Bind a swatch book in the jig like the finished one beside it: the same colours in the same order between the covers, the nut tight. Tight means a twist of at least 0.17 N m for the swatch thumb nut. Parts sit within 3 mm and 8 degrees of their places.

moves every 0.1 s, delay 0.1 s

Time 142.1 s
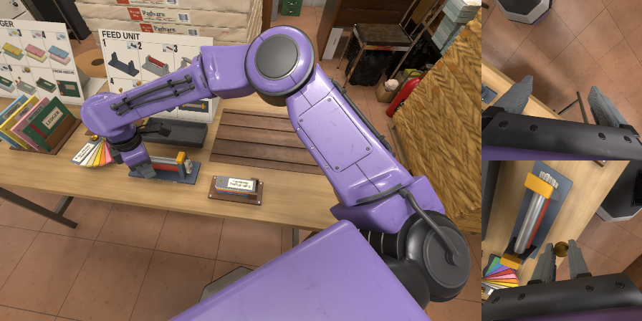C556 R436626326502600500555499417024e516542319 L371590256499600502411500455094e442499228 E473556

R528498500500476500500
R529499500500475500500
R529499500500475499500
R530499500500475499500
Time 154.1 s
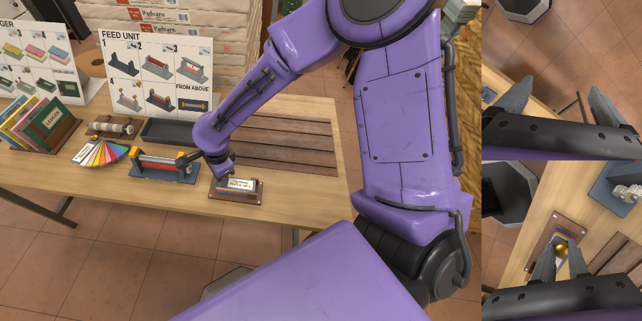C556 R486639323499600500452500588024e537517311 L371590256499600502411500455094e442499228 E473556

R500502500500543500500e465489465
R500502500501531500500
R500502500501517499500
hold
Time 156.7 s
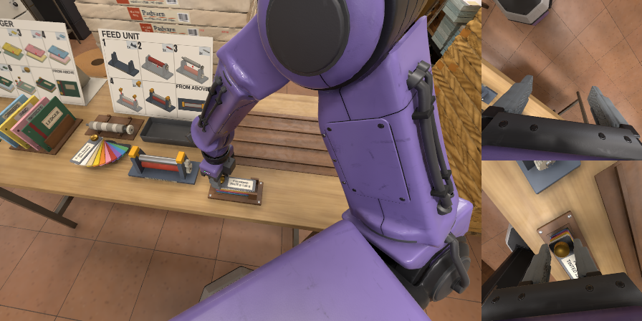C556 R485639323499600501544500590040e518512292 L371590256499600502411500455094e442499228 E473556

R500500500500458500500
R501500500500443500500
R501500500500438500500
R500500500500437500500e520502523
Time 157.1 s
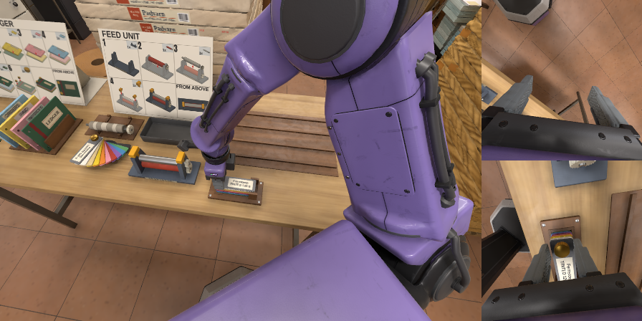C556 R486639323499600500490500600040e522512296 L371590256499600502411500455094e442499228 E473556

R500500500500436500500
R500500501500437500500
R500500501500437500500
R500500501500437500500e524509523
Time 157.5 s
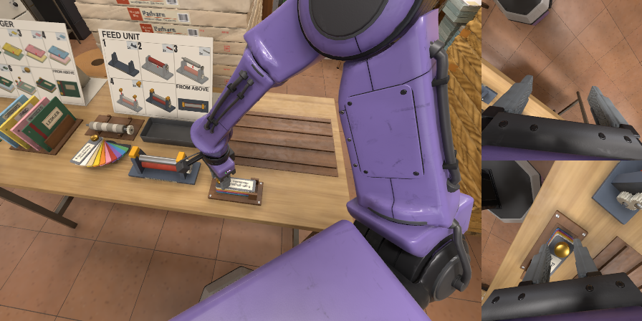C556 R487640323499600499432500573040e527513302 L371590256499600502411500455094e442499228 E473556

R500500500500436500500
R500500500500437500500
R500500500500437500500e525514524
R500500500500437500500
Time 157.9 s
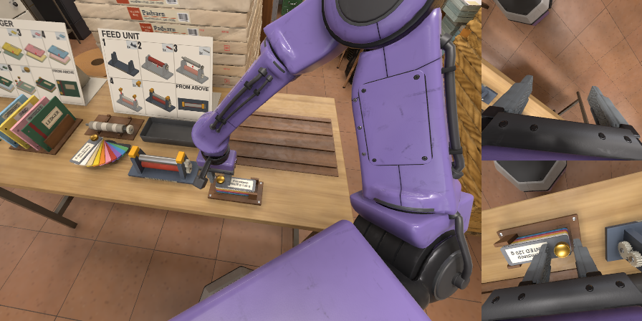C556 R487639324500600499400500498040e537517311 L371590256499600502411500455094e442499228 E473556

R500500500500437500500
R500500501500437500500e524519523
R500500500500437500500
R500500500500436500500
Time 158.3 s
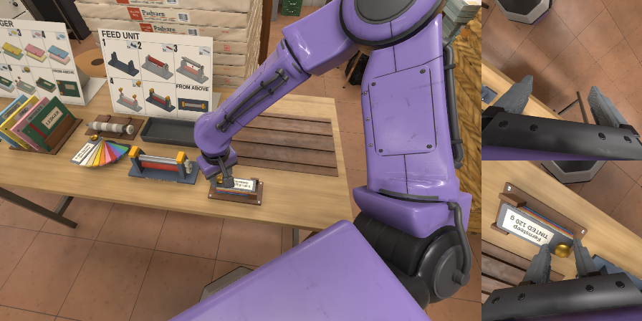C556 R487639325500600499422500438040e543522317 L371590256499600502411500455094e442499228 E473556

R500500500500436500500e521523518
R500500500500436500500
R500500500500437500500e520524516
R500500500500437500500
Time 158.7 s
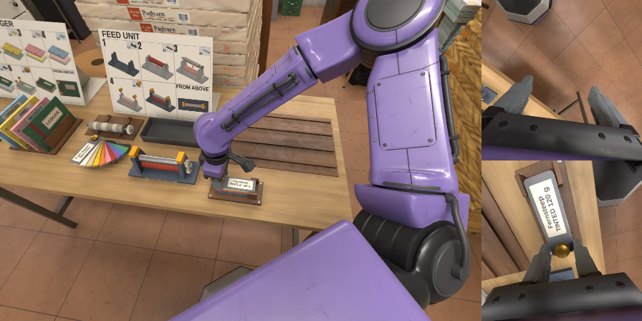C556 R486639326501600499486499401040e551529324 L372590256499600502411500455094e442499228 E473556

R500500500500437500500
R500500500500437500500e515523511
R500501500500436500500
R500501500500436500500
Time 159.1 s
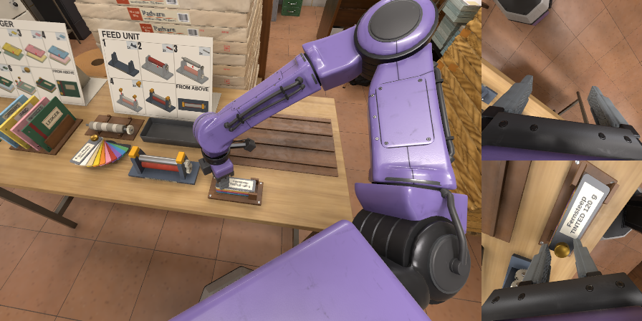C556 R485639326501600500556499417040e556537328 L371590256499600502411500455094e442499228 E473556

R500500500500436500500e511521508
R500500500500437500500
R500500500500437500500
R500500500500437500500e509518505
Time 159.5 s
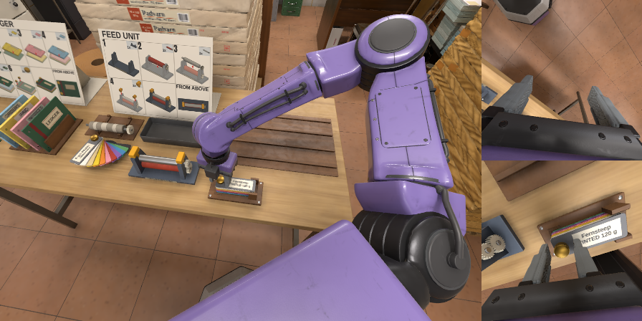C556 R484639325501600501597499477040e560544331 L371590256499600502411500455094e442499228 E473556

R500500500500436501500
R501500500500436501500
R501500500500436500500e507517504
R500500500500436500500
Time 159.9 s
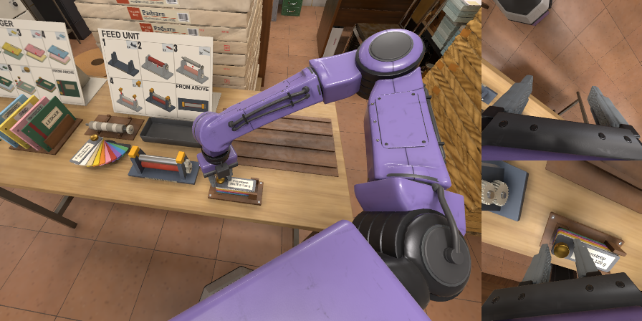C556 R484639324500600501587500550040e563549332 L372590256499600502411500455094e442499228 E473556

R500500500500436500500
R500500500500437500500e504515502
R500500500500440500500
R500500500500457500500
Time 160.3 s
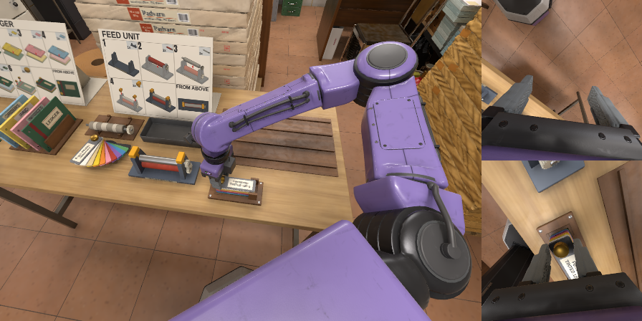C556 R486639323499600501522499598040e565556333 L372590256499600502411500455094e442499228 E473556

hold
R500500500
hold
hold
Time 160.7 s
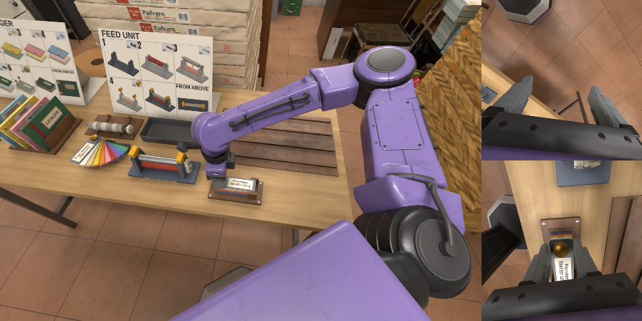C556 R486639323499600501502499600040e565557334 L371589256499600502411500455094e442499228 E473556

R500500499500500500494
hold
hold
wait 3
R500500500500500500494
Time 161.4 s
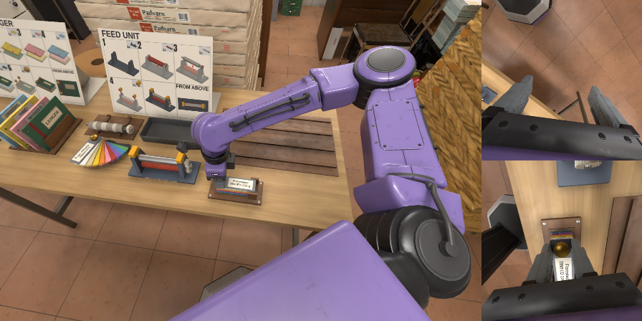C556 R486639323499600501502499600034e565557334 L371589256499600502411500455094e442499228 E473556

hold
R500500500500500500494
hold
R500500499500500500494
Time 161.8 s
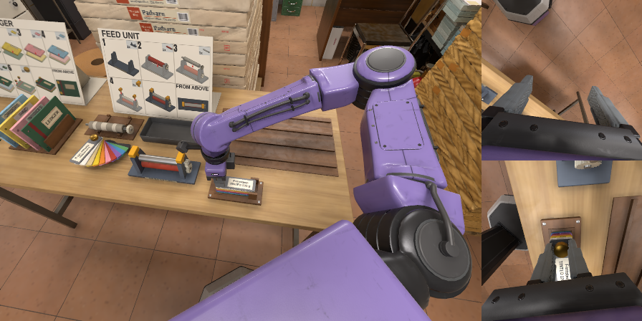C556 R486639323499600501502499600024e565557334 L371589256499600502411500455094e442499228 E473556

hold
hold
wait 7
R500500500500513500500
R500501500500527501500e501498500
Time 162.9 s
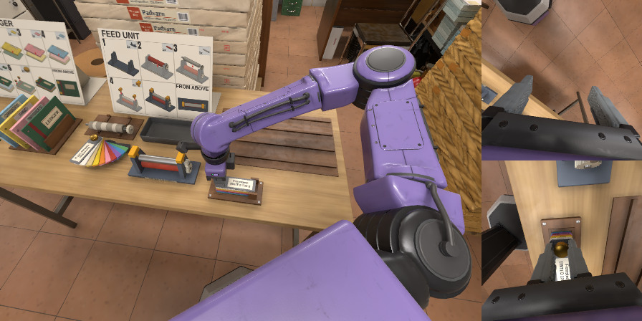C556 R486639323499600501502499600024e565557334 L371589256499600502411500455094e442499227 E473556

R500501500500537501500
R500501500500541500500
R500500500500541500500
R500500500500541500500
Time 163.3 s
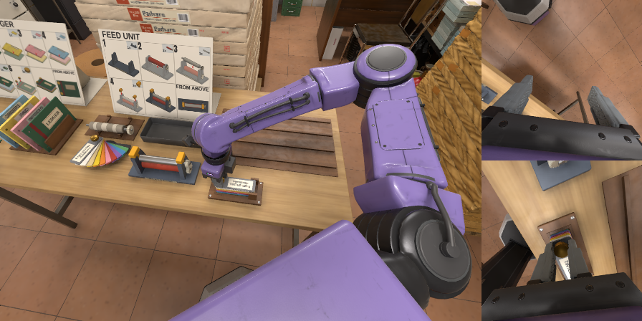C556 R485640323499600501537499593024e564555333 L371590256499600502411500455094e442499228 E473556

R500500500500541500500e497491498
R500500500500541500500
R500500500500541500500
R500500500500541500500e497491498
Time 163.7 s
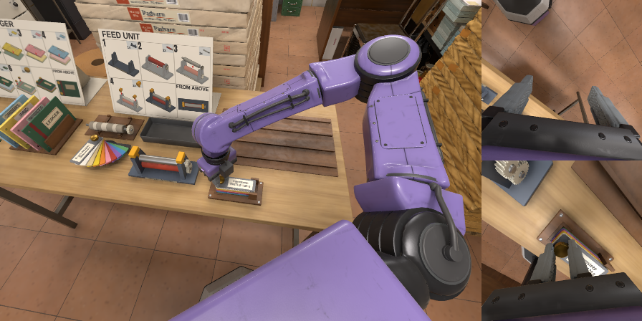C556 R485639323500600502576499565024e563552333 L372590256499600502411500455094e442499228 E473556

R500500500500542500500
R500500500500542500500
R500500500500541500500
R500500500500541500500e496491498
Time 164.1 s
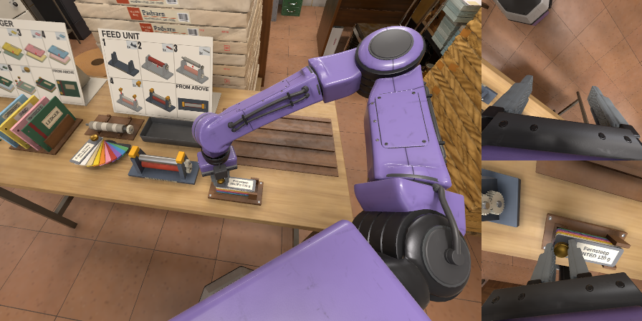C556 R484639324500600502599499516024e561547332 L371590256499600502411500455094e442499228 E473556

R500500500500541500500
R500500500500541500500
R500500500500541500500
R500500500500539500500
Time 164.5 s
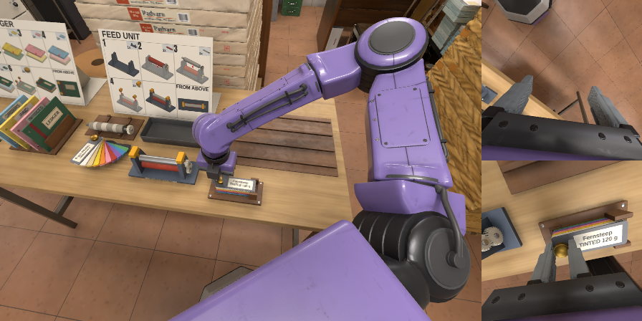C556 R484640325501600501597499474024e560544331 L371590256499600502411500455094e442499228 E473556

R500500500500528500500
R500500500500515500500
hold
hold
